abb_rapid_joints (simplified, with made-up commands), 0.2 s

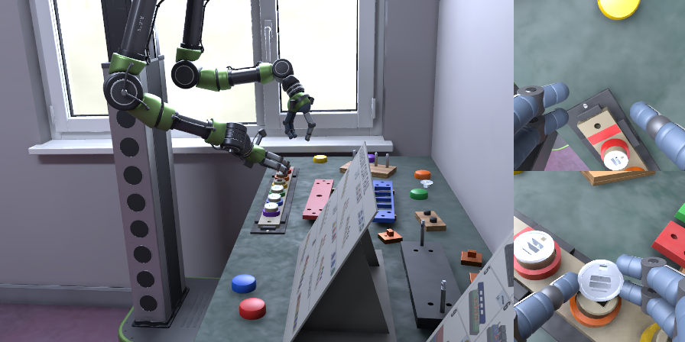R joints -26 -29 96 63 -46 13, 343 -10 57, 74 39 -55, 59 -77 23, 28, tips 0 -23 144, 12 22 146, -12 22 146. L joints 3 -20 115 27 -65 136, 390 191 117, 0 0 -100, 81 -59 0, 49, tips 0 34 145, 12 -33 147, -12 -32 146. Torso joints 708. Base. Camera 530 -1650 557, -15 94 -29, 99 15 -5
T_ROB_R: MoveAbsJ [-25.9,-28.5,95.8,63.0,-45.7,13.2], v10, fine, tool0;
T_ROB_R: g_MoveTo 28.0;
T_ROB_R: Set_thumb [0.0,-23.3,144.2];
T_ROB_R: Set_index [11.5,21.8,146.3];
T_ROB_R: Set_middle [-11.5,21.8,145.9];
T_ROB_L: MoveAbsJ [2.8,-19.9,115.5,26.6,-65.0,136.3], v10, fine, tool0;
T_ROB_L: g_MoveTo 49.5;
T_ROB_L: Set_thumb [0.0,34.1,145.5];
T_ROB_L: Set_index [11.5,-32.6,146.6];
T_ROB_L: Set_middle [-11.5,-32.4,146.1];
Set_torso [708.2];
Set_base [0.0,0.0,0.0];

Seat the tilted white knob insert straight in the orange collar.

T_ROB_R: MoveAbsJ [-25.9,-29.0,97.4,61.7,-46.4,14.9], v40, fine, tool0;
T_ROB_R: g_MoveTo 13.0;
T_ROB_R: Set_thumb [0.0,-11.9,140.6];
T_ROB_R: Set_index [11.5,11.2,143.3];
T_ROB_R: Set_middle [-11.5,12.1,143.0];
T_ROB_L: g_MoveTo 49.9;
T_ROB_L: Set_thumb [0.0,33.8,145.4];
T_ROB_L: Set_index [11.5,-32.7,146.5];
T_ROB_L: Set_middle [-11.5,-32.5,146.1];
Set_base [-0.2,0.0,0.0];
